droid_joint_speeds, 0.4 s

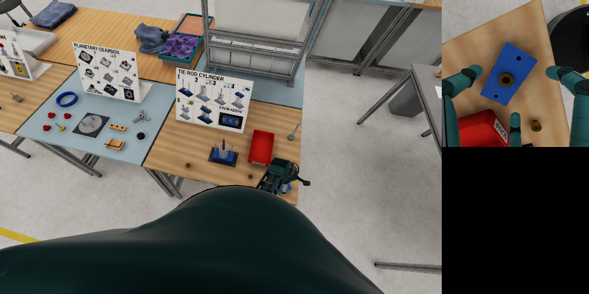R joints 23 13 69 -26 -49 -138, 457 -200 849, 0 0 -100, -59 81 0, 105, tips 0 -64 153, 52 30 152, -52 30 153. Torso joints 842. Base. Camera 95 14 1720, 48 11 -87, 21 -98 0

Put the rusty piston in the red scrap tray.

[0.00, -0.02, 0.14, 0.04, -0.10, -0.06, 0.30, 0.000, 0.000, 0.000, 0.000, 0.000, 0.000, 0.000, 0.000, 0.000, 0.000, 0.000, 0.000, 0.000]
